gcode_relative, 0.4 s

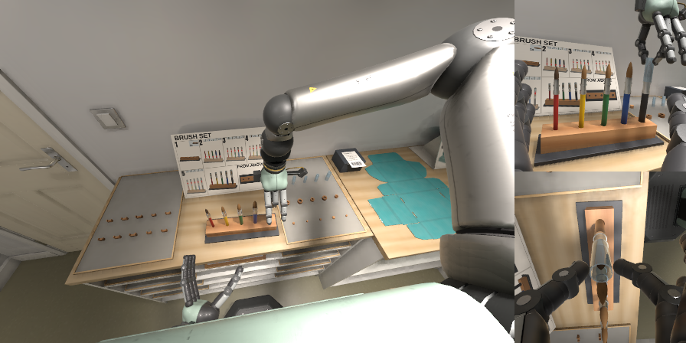R 440 -102 216, -1 0 -100, -100 -1 1, 23, tips 0 -20 145, 23 79 145, 0 20 147, -23 84 143. L 268 94 164, 90 -32 31, -33 -94 0, 126, tips 0 76 145, 23 -74 147, 0 -74 147, -23 -74 147. Base. Head -8 48. Camera 130 -11 701, 66 -9 -74, -14 -99 0

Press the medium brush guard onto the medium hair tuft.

T1 G91 G1 X0.0 Y0.0 Z0.0 A0.0 B0.0 C0.0 S36.3
T1 M100 (thumb) 0.0 -4.5 0.0
T1 M100 (index) 0.0 17.9 -11.6
T1 M100 (middle) 0.0 3.4 0.0
T1 M100 (ring) 0.0 12.0 -9.0
